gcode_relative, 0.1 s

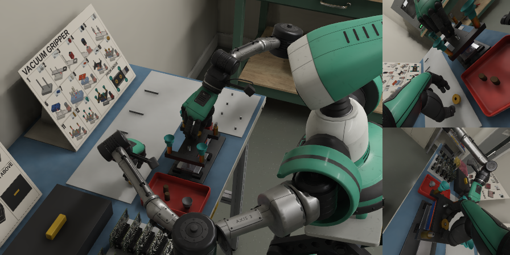R 436 -18 107, 15 -6 -99, 28 96 -1, 20, tips 14 32 124, 24 66 125, 7 67 125, -10 40 61, -21 40 55. L 571 146 54, 16 -1 -99, 0 100 -1, 40, tips 15 -20 125, 24 -74 126, 6 -74 125, -10 -40 66, -21 -39 60. Base. Camera 28 1088 1169, 27 -70 -66, -93 -36 0

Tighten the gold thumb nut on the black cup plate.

T1 G91 G1 X0.0 Y0.0 Z0.0 A0.0 B0.0 C0.6 S6.3
T1 M100 (thumb) -0.6 -5.2 1.5
T1 M100 (index) 0.6 2.9 0.6
T1 M100 (middle) -0.3 3.5 1.0
T1 M100 (ring) 0.1 0.0 1.9
